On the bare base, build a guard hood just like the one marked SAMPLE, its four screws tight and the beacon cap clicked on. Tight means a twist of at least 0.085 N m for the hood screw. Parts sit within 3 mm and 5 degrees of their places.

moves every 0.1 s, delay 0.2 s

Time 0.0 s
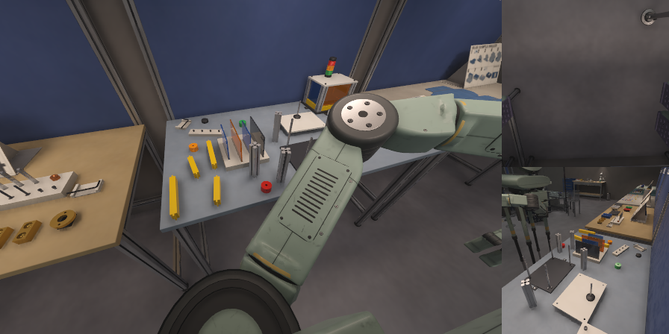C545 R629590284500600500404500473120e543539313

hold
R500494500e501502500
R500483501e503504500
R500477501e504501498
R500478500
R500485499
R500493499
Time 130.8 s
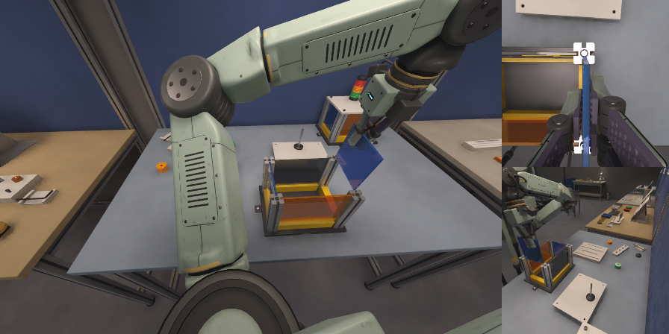C545 R564559335500597525600498507005e478529322

R500502500498500500500
R500503503496500500500
R500503503
hold
hold
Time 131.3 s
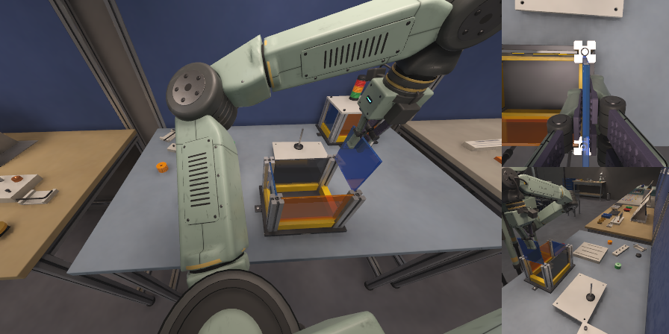C545 R564561335500598522600499507005e479531323

R499517501
R499534502499500501500
R498552506498500502500
R498562513498499503500
R501503505500500500500
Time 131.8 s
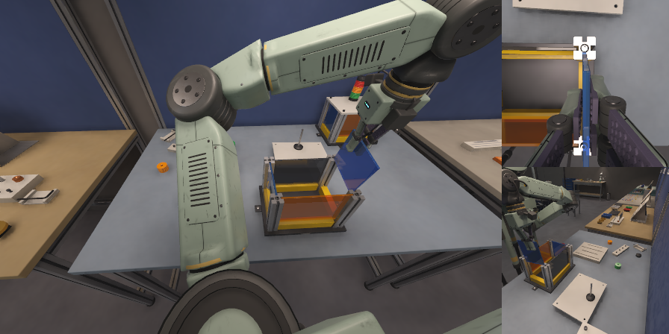C544 R564564334500597523600499506004e479533325

hold
hold
hold
hold
R500502504
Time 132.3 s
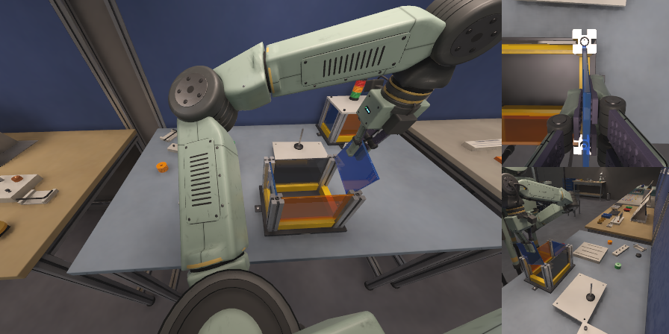C545 R564565333499598520600500506005e479533324

hold
R500501502
hold
R499501501501500500514
R499499502500500500500
R500497503498500499500
R500495503496500499500
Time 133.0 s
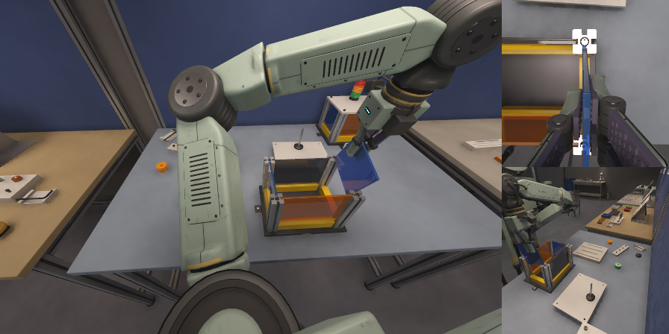C545 R564565333499598521600500507007e479532324

R499495504493500499500
R500496505492500499500
R500496505492501499500
R500497505492500499500
R499497505492500499500
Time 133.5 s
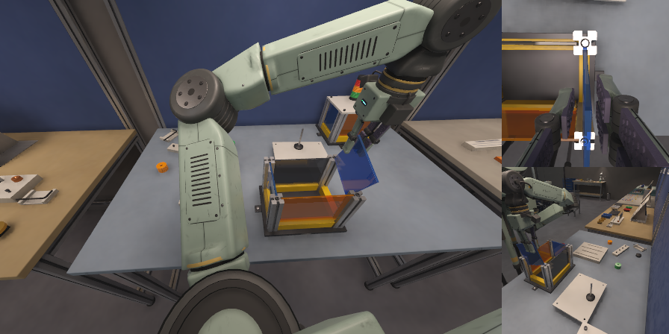C545 R564563334501599512600499507020e479534325

R499498504493500499500
R499499504494500499500
R500500502496500500500
R500500501498500500500
hold
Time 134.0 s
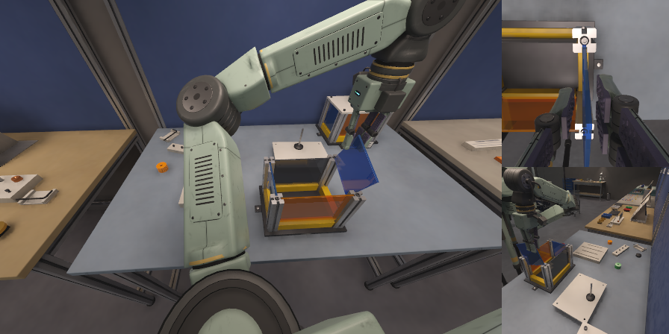C545 R564562337502600498600498506020e480537327

hold
R501502496509500501504
R501504491519500502500
R501504486527499503500e494479487
R501505485530499504500e498477486
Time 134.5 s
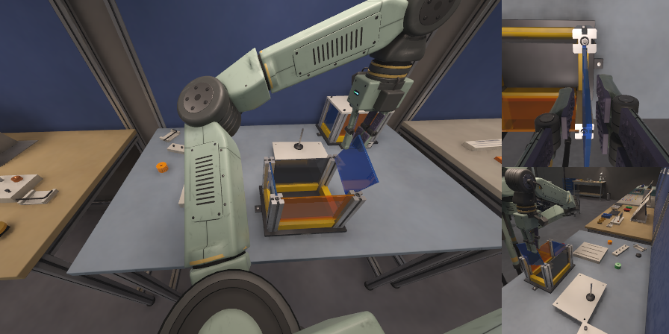C545 R564562336502600501600498506020e480536326

R502505487527500503500e504484491
R501504490520500502476e508495498
R501502495510500501500e506501502
hold
hold
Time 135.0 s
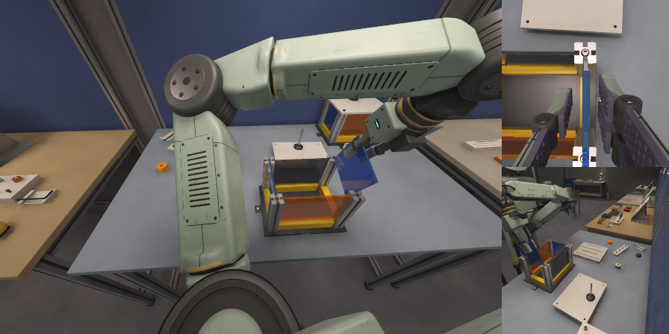C545 R564565330497589546600500507024e480528321

hold
hold
hold
hold
hold
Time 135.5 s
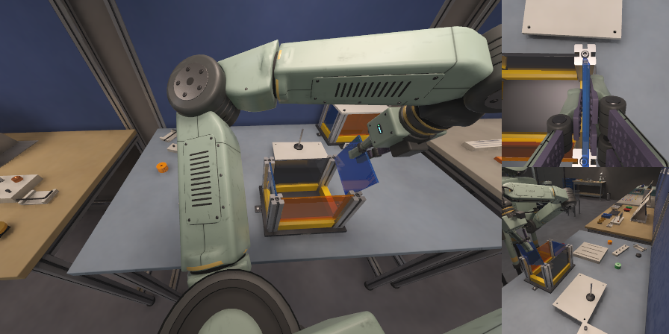C545 R565565330496587549600501507005e481528322

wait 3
R500500499
hold
hold
R501498501498500500500
R501496503495500500500
R500494505492500499500
R498493506491500499500
R498493506491500499500
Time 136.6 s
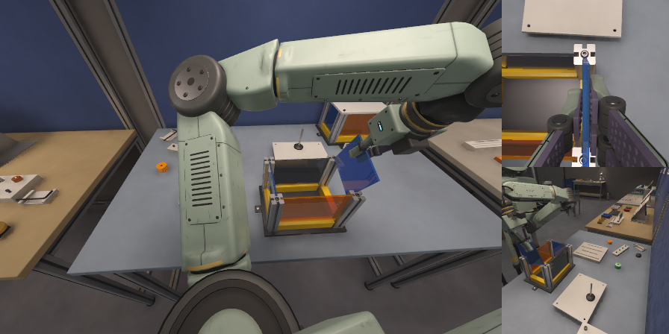C545 R565564330496589546600501507005e481529322

R500494506492500499500
R500496505492500499500
R499497505492500499500
R499497504493500499500
R500498503495500499500
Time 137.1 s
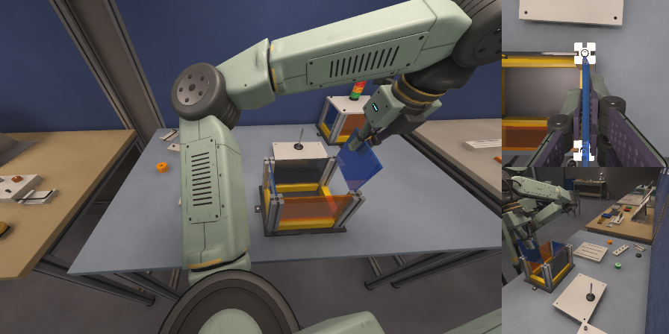C545 R564561333498595531600500507005e480532324

R500499502497500499500
hold
hold
hold
R501501500499500500500
